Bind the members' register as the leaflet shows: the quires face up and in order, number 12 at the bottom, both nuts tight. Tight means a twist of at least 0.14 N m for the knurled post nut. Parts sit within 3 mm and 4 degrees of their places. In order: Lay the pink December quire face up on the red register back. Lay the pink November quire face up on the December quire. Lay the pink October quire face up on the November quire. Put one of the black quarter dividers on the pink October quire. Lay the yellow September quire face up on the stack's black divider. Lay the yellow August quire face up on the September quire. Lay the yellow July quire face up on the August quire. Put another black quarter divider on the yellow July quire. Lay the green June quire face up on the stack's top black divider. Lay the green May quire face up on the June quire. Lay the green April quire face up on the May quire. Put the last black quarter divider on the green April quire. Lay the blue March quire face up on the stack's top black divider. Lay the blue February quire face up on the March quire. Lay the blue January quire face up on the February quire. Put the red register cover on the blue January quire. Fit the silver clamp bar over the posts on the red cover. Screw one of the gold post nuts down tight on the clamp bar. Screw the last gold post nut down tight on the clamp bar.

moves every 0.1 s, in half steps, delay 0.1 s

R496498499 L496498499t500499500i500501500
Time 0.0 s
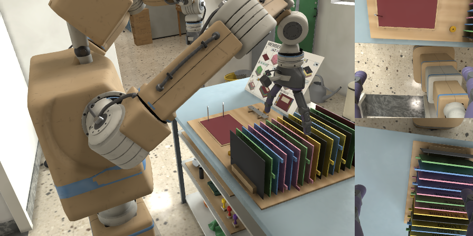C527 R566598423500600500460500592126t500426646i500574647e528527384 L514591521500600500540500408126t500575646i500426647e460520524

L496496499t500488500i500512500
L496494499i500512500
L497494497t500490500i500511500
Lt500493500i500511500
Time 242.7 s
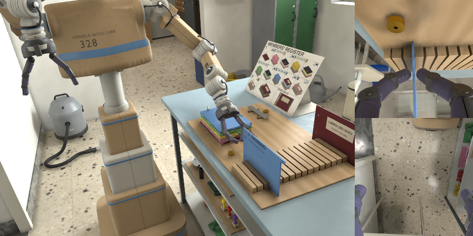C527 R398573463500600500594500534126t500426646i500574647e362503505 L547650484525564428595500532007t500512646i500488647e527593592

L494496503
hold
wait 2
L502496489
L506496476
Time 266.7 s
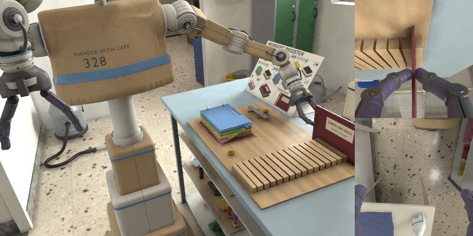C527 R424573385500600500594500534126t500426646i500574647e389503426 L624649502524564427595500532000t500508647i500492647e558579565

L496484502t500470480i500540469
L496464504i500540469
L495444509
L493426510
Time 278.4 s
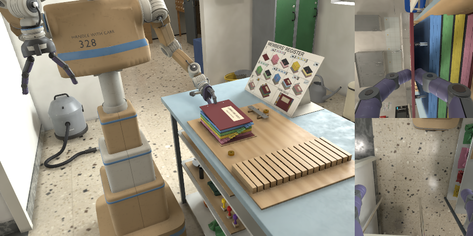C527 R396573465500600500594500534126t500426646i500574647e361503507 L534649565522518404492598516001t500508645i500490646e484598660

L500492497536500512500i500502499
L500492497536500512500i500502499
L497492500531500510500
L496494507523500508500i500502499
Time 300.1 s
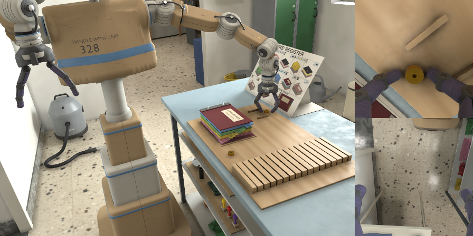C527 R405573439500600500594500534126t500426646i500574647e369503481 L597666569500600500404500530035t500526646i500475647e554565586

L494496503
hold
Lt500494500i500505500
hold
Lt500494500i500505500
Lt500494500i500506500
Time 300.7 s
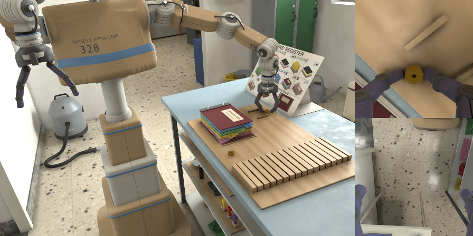C527 R405573439500600500594500534126t500426646i500574647e369503481 L597666569500600500404500530027t500521646i500478647e554565586

Lt500494500i500505500
Lt500498499i500501499
L496498502t500493497i500510496
L493492502t500487494i500519492
L487476502t500483493i500525489
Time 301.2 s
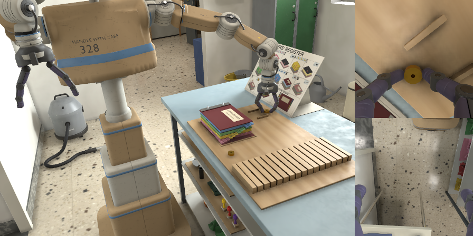C527 R405573439500600500594500534126t500426646i500574647e370503481 L597666569500600500404500530022t500519646i500480647e554565586

L472462504500502500500i500524490
L451452503t500489496i500517494
L431448504500504503500t500494498i500510497
L417450504t500492497i500513496
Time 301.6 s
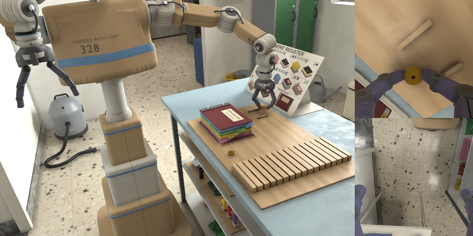C527 R406573439500600500594500534126t500426646i500574647e369503481 L592660569500600500405500530020t500517646i500481646e555558596

L408456504499504504500t500490496i500516494
L405462505499504504500t500488495i500518493
L405464505500504503500t500486495i500520492
L405464505499504501500t500485494i500523491
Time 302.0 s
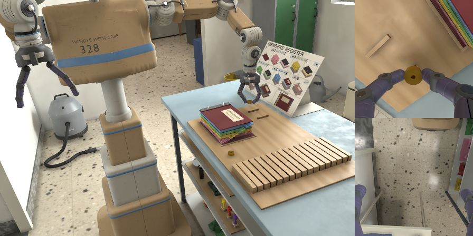C527 R405573439500600500594500534126t500426646i500574647e370503481 L573651569499600500406499533020t500517646i500481646e554546607

L407464506499506501500t500485494i500524490
L408464504500506500500
L421472503500506500500
L438484502500506500500t500486494
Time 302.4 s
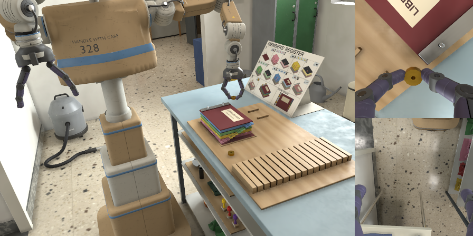C527 R405573439500600500594500534126t500426646i500574647e370503481 L554644570500600499407500537013t500515645i500485645e552539613

L460492501t500491497i500511496
Lt500503504i500494506
L494498500t500503504i500495505
Lt500500502i500498503
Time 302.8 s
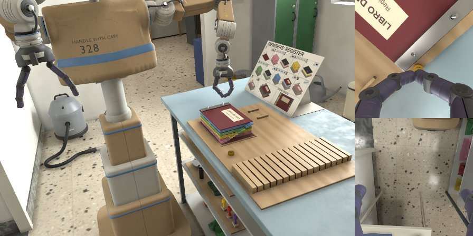C527 R405573439500600500594500534126t500426646i500574647e370503481 L546642570500600499408500539000t500508644i500495643e552539613

L497496503501500499500t500496501i500503501
Lt500495500
Lt500498499i500502499
L497498500t500491496i500513494
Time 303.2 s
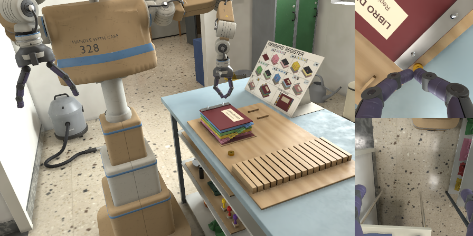C527 R405573439500600500594500534126t500426646i500574647e370503481 L546642570500600500408500539000t500507647i500493647e552539613

L499498501500514500500t500494497i500510495
L503496506504536498500t500505500i500498499
L507494512507560496500t500516500i500485500
L510494515508582491500t500519500i500481501
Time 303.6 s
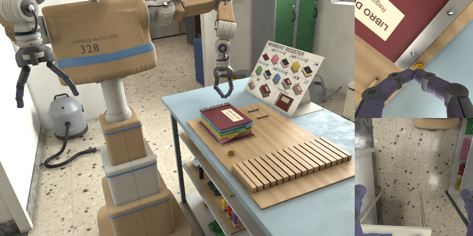C527 R405573439500600500594500534126t500426646i500574647e370503481 L546642571501600501413500550000t500507646i500494646e552539612

L513494518507596490500
L513494521507604487500
L514494524505608486500
L512494522502606486500e487474526
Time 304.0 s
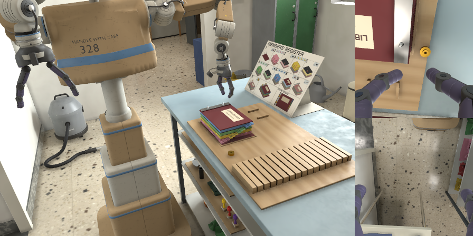C527 R405573439500600500594500534126t500426646i500574647e370503481 L550641574510599503463501593033t500526646i500476647e552538613

L512496525500608486500e479464537
L511500524495606485500
L506506525492604485500
L501514525488600483500
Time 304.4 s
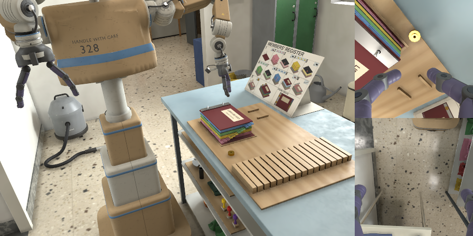C527 R405573439500600500594500534126t500426646i500574647e370503481 L553641578518598492539500592035t500526646i500475647e548530620

L491536524482588484500
L474562522477568484500
L464570518475548485500
L465562517478532488500
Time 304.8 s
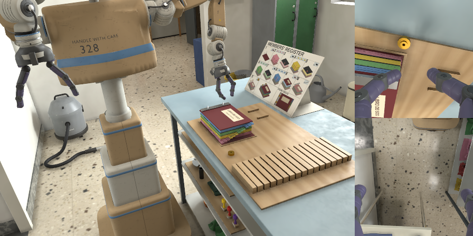C527 R405573439500600500594500534126t500426646i500574647e370503481 L551649582518594470585501552035t500526646i500475647e547531623

L473538511487516493500
L485516505493506496500
L493502502
hold
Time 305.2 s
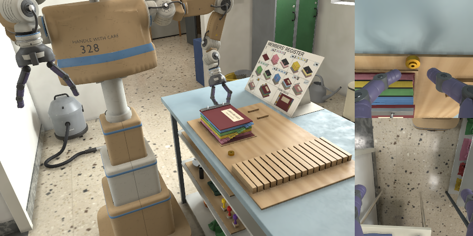C527 R405573439500600500594500534126t500426646i500574647e370503481 L546659584517589458592500539035t500526646i500475647e551543617

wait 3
L499498501
hold
L497498500
L497498500
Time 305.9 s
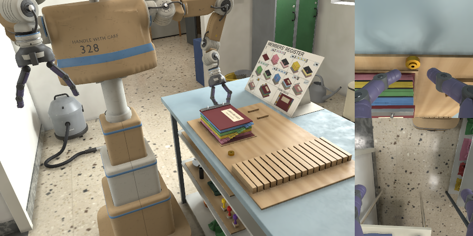C527 R405573439500600500594500534126t500426646i500574647e370503481 L546659584518589458592500539035t500526646i500475647e551544617

hold
L499500499
L500516492
L502530486
L504534484
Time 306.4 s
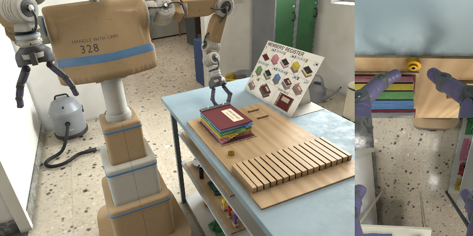C527 R405573439500600500594500534126t500426646i500574647e370503481 L547662583518589458592500539035t500526646i500475647e551546616

L502528489
L500514494
hold
hold
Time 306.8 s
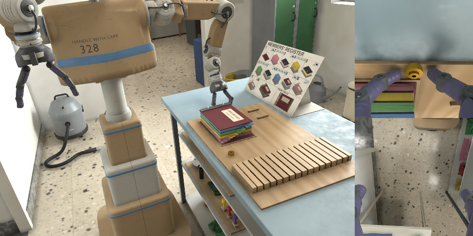C527 R405573439500600500594500534126t500426646i500574647e370503481 L547666581518589458592500539035t500526646i500475646e552551612

hold
Lt500496501i500504501
L499502501i500504500
Lt500496500i500505500
L497502500t500494500i500506500
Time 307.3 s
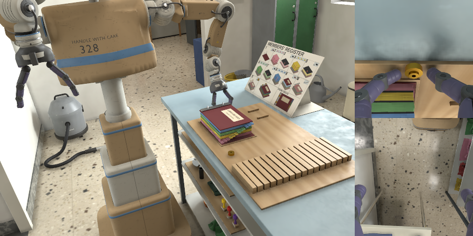C527 R405573439500600500594500534126t500426646i500574647e370503481 L547666581518589458592500539034t500525647i500475647e552551613

Lt500494500
Lt500493499
Lt500492499i500507499
Lt500492499i500507499
Lt500504499i500499499
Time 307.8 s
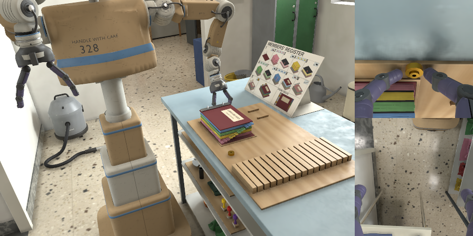C527 R405573439500600500594500534126t500426646i500574647e370503481 L547666581518589458592500539028t500521647i500477647e552551613

L497506500t500506499i500497499
L497506500
L499506501t500506501i500495501
L499506501t500507501
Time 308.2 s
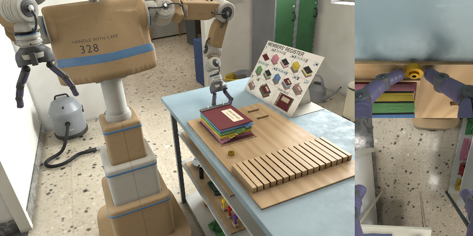C527 R405573439500600500594500534126t500426646i500574647e370503481 L547666580518589458592500539027t500522644i500479645e552551612

Lt500507502i500494502
Lt500508502i500493502
Lt500508503
Li500492503
Lt500502503i500499503
L499504501t500499502i500501502
L499502501t500498501i500502501
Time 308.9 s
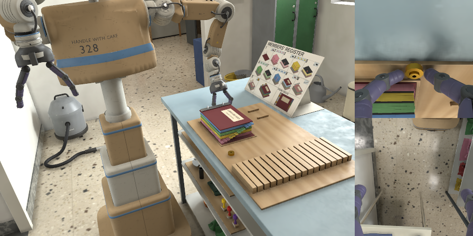C527 R405573439500600500594500534126t500426646i500574647e370503481 L547666580518589458592500539026t500522645i500479646e552551612

L499502501t500496500i500504500
L499502501t500495500i500505500
L499500501
Lt500495500
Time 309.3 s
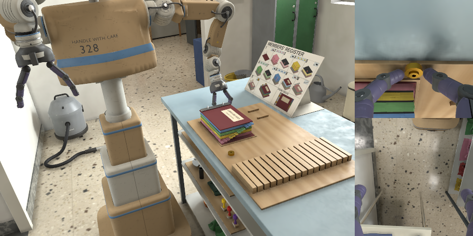C527 R405573439500600500594500534126t500426646i500574647e370503481 L547666581518589458592500539025t500521646i500479647e552551613

Lt500494500i500506500
Lt500495498i500507498
Lt500489496i500516494
Lt500484493i500525489
Lt500484493i500525489
Lt500483493
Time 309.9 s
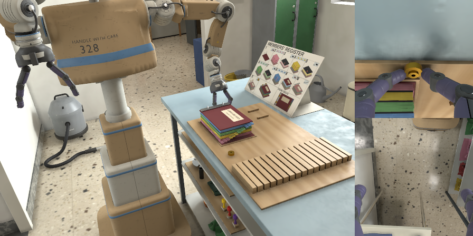C527 R405573439500600500594500534126t500426646i500574647e370503481 L548666580518589458592500539019t500518646i500482646e552551613

hold
L494498503
L494496503
L496492502
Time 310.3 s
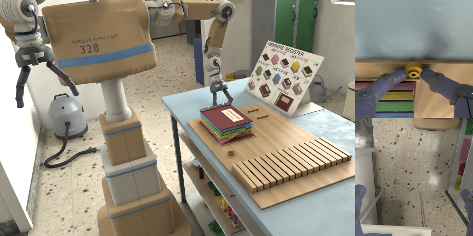C527 R405573439500600500594500534126t500426646i500574647e370503481 L548666580518589457592500539016t500517645i500484646e552551613

L496492504t500488495i500517493
hold
Lt500490496i500516493
hold
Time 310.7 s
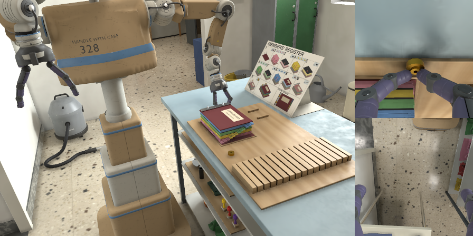C527 R405573439500600500594500534126t500426646i500574647e370503481 L548665580518589458592500539006t500512644i500490644e552550613

hold
L499494501t500490495
L499492501501500501500t500497497i500507496
L497488500507502504500t500511501i500490501
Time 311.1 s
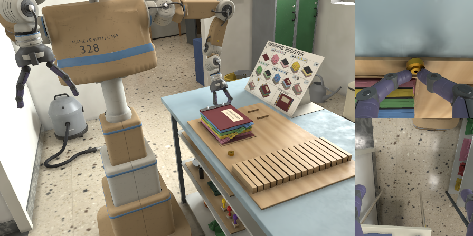C527 R405573439500600500594500534126t500426646i500574647e370503481 L548664580518589458592500539000t500509643i500495642e552549613

L497484500513504504500t500524504i500473505
Re506502500 L499484501519506506500t500521503i500474504e496464510
L499486504522506509500t500512501
L497490506520506508500
